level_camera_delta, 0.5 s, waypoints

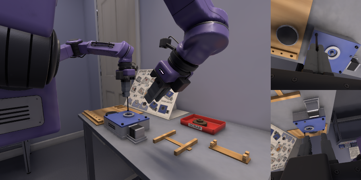R 52 78 399, -43 71 56, -79 0 -61, 24. L -49 112 660, 0 100 0, 70 0 -72, 4. Base. Camera 253, 0 14 99, 100 2 0

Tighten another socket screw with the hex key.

R501500501500500500500 L498500503500547500496 B500500500
